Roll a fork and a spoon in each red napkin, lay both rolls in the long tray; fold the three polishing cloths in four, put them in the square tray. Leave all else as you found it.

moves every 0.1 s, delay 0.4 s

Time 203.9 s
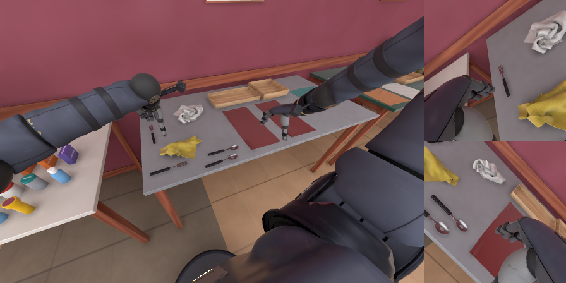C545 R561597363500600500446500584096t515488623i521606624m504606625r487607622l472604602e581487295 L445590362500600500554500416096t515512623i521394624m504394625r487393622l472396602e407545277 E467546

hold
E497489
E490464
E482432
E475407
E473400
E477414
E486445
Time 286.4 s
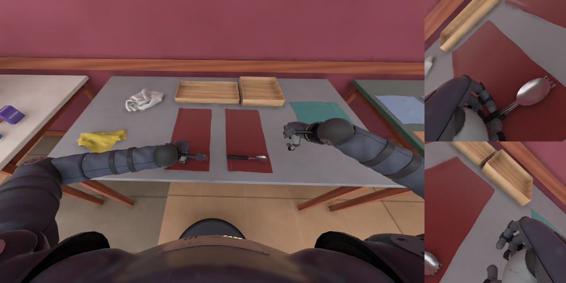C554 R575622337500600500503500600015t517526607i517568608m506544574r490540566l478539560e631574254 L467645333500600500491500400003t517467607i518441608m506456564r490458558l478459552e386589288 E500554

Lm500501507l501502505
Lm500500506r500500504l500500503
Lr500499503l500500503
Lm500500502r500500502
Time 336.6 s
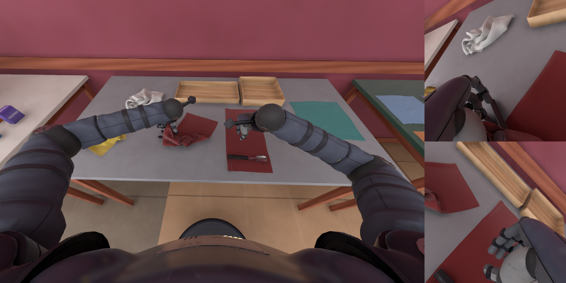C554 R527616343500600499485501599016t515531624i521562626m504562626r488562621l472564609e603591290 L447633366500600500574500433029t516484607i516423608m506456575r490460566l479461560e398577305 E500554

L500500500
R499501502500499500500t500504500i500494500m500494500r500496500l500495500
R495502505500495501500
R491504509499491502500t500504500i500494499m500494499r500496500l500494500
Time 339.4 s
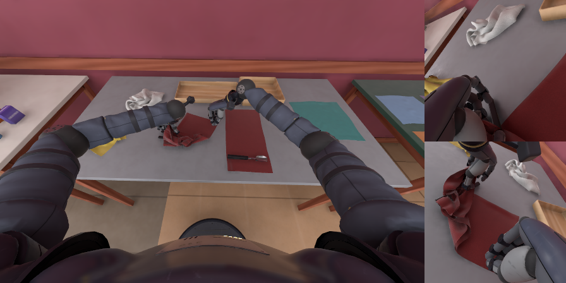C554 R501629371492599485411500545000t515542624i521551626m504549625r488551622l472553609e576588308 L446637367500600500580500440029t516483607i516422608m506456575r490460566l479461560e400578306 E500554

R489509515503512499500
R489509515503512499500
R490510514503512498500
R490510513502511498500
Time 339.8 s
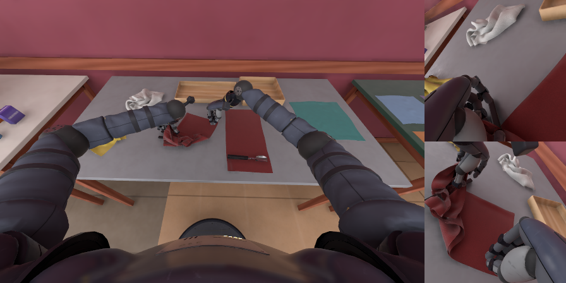C554 R498631374492599487415501553000t515542624i521551626m504549625r488551622l472553609e574589309 L446637367500600500580500440029t516483607i516422608m506456575r490460566l479461560e400578306 E500554

R493514510502508499500
R496517505
R498515502
R499510501500500500500
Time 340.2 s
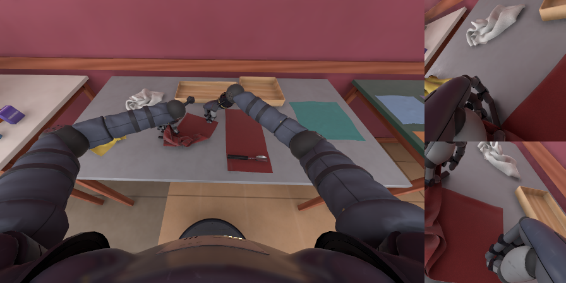C554 R494635381493599492426500567000t515542624i521551626m504549625r488551622l472553609e568589310 L446637367500600500580500440029t516483607i516422608m506456575r490460566l479461560e400578306 E500554

R500505500
hold
hold
hold
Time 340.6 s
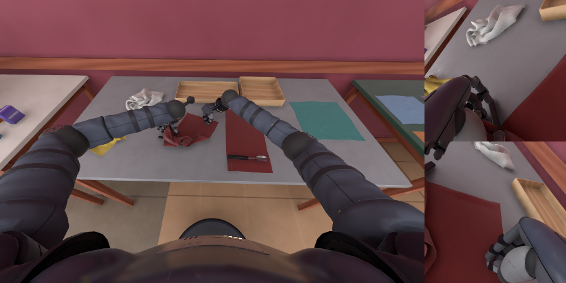C554 R491642384493600494431500573000t515542624i521551626m504549625r488551622l472553609e563591310 L446637367500600500580500440029t516483607i516422608m506456575r490460566l479461560e400578306 E500554

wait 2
R499500502501500500500 L500497496500503500500
R499500505502500500500 L500495491500506500500
R498500507503500500500 L500493488500509500500
R498500509503500500500 L501491486500511500500
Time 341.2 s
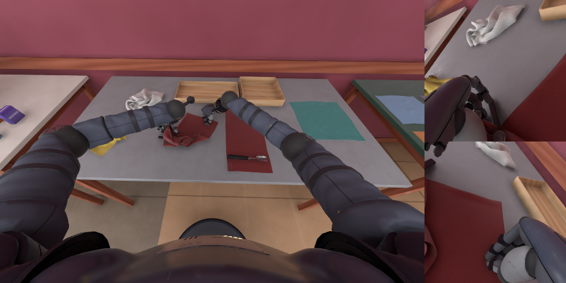C554 R491643385493600494431500573000t515542624i521551626m504549625r488551622l472553609e563592310 L446637367500600500580500440029t516483607i516422608m506456575r490460566l479461560e400578306 E500554

R498500509503500499500 L501491485500512500500
R498499509504500500500 L501493484500513500500
R498500509504500500500 L502496484500513500500
R499500510503500500500 L503498484500513500500
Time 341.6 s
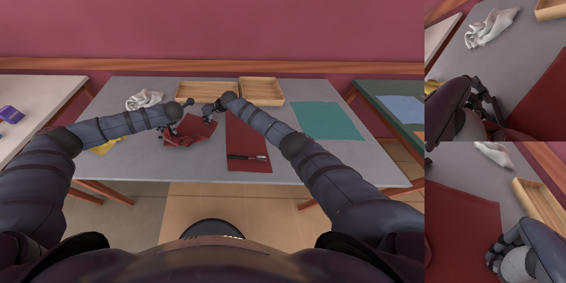C554 R491643387493600496431498573000t515542624i521551626m504549625r488551622l472553609e562591310 L446635364500600500575500433029t516483607i516422608m506456575r490460566l479461560e397577304 E500554

R498499510503500500500m500498499r500496500l500497500 L502501484500512500500
R498500510504500500500l500496500 L502502484500512500500
R498500509504500500500 L503502483499513500500
R499500509504500500500 L503502484500513500500e487494490
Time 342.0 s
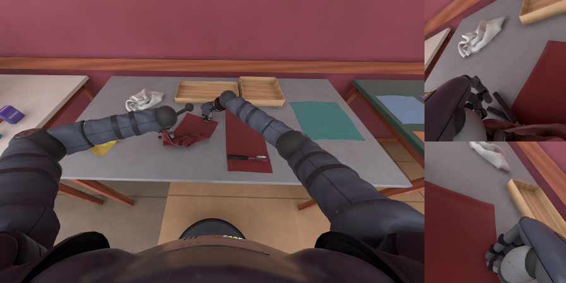C554 R490643391494600501431495572000t515542624i521551626m504549625r488551622l472553609e559591311 L447632357500600500560500420029t516483607i516422608m506456575r490460566l479461560e390575300 E500554

R499500510504500500500 L503502484500513500500
R498500509503501500500 L503501484500513500500
R498500509503501500500 L503502484500512499500
R498500509504500500500 L502502485500512499500
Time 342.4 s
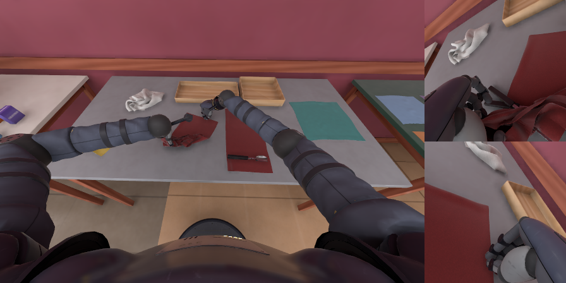C554 R489643395494600506431491572000t515542624i521551626m504549625r488548622l472549610e555589311 L448633350500600500544500410029t516483607i516422608m506456575r490460566l479461560e385574295 E500554

R498500507 L502502488499510500500
R499500504502500500500 L502501492500506500500
Rm501499499r500504500l500504500 L501500496500503500500
R501500501
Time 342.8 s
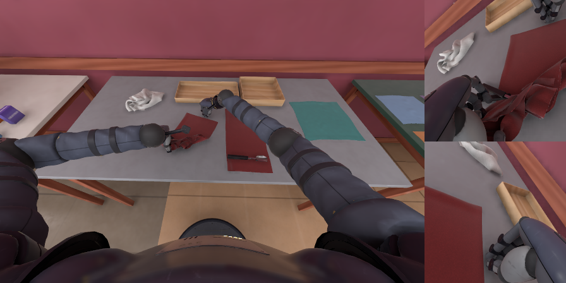C554 R489643400494599511432487572000t515542624i521551626m504549625r488547622l472549609e552588312 L449633343500600501525501403029t516483607i516422608m506456575r490460566l479461560e380572290 E500554

hold
hold
hold
hold
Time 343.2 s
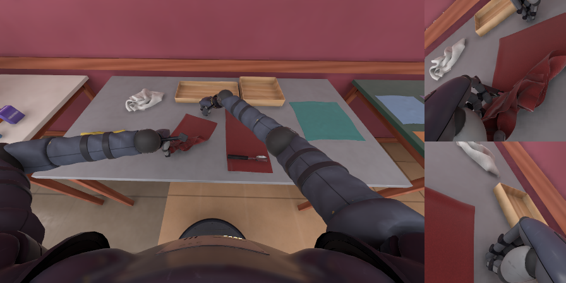C554 R488643402494599515431485571000t515542624i521551626m504549624r488548621l472550609e550588312 L449634339500600500514500401029t516483607i516422608m506456575r490460566l479461560e377572287 E500554

R499499499
hold
hold
hold
R500495496497502499500
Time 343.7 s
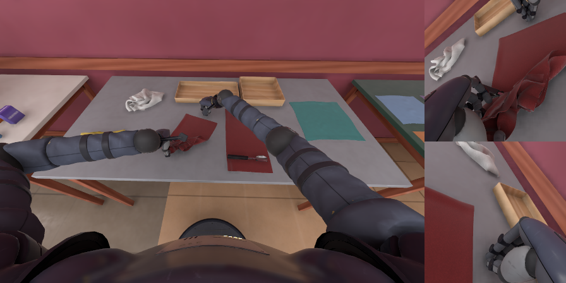C554 R488643403494599515431485571000t515542624i521551626m504549624r488551622l472553609e550588312 L449634339500600500514500401029t516483607i516422608m506456575r490460566l479461560e377572288 E500554

R500490491495505499500e510495503
R500487485494506500500
R500488480494505500500
R499493476496503499500
R499498474
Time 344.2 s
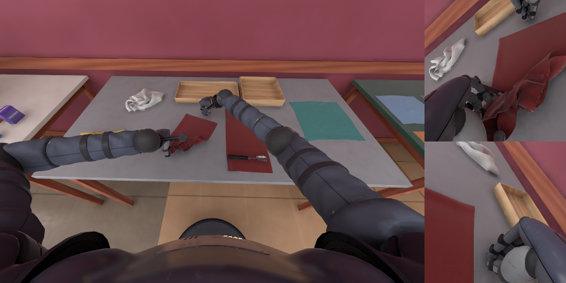C554 R488642401495599513432487572000t515542624i521551626m504549624r488551622l472553609e550587312 L449634339500600500514500401029t516483607i516422608m506456575r490460566l479461560e377572287 E500554

R498499473499500500500
R498501474
R499507478
R500513483
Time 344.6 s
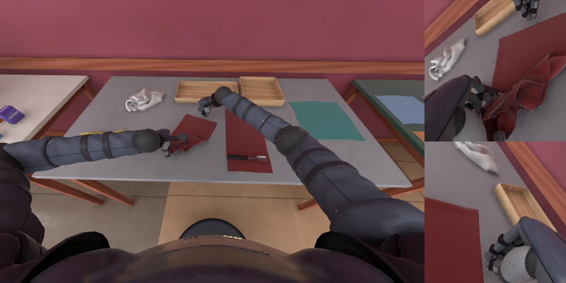C554 R488638393496600506438493578000t515542624i521551626m504549624r488551622l472553609e558588312 L449634339500600500514500401029t516483607i516422608m506456575r490460566l479461560e377572288 E500554

R499514490
R499512496
R500506499
hold
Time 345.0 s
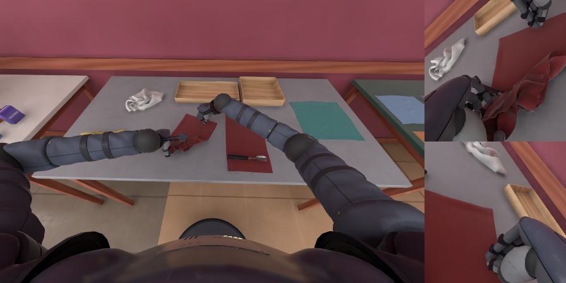C554 R487639382496600506438493578000t515542624i521551626m504549624r488551622l472553609e565593309 L449634339500600500514500401029t516483607i516422608m506456575r490460566l479461560e377572288 E500554

Ri499493498m500498500r500496500l500496500
hold
hold
Rm500498499
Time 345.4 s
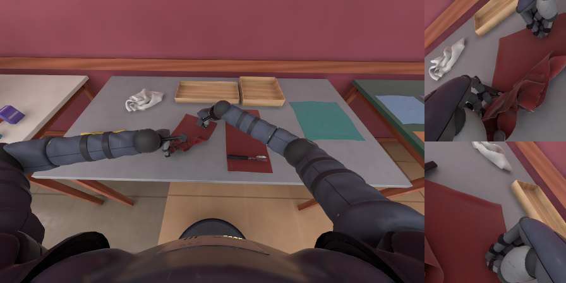C554 R487644379496600505438493578000t515542623i521551626m504549624r488551622l472553609e566595307 L449634339500600500515500401029t516483607i516422608m506456575r490460566l479461560e377572287 E500554

hold
Lt501502503i500497505m500500503r500500501
Lt502508511i500489513m499498518r499501512l501501503
Lt501517516i501476515m498478540r498491537l501501522
